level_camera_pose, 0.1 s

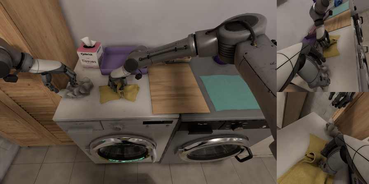R -103 538 485, -1 100 1, -100 -1 0, 3, tips 18 45 130, 24 62 133, 6 68 133, -11 67 131. L -313 414 388, 0 100 0, -79 0 -62, 49, tips 13 -19 134, 25 -83 136, 7 -83 135, -11 -84 131. Base. Head 0 49. Camera 552, 0 75 66, 100 0 0
R474634371499600501400499500003t500500500i500500500m500500500r500500500 L422604347500600500421500438049t500500500i500500500m500500500r500500500 B500500500 E500500

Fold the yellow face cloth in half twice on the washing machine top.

R475635371499600500400499500000t499505498i499495499m500497500r500497500 Lm500501500
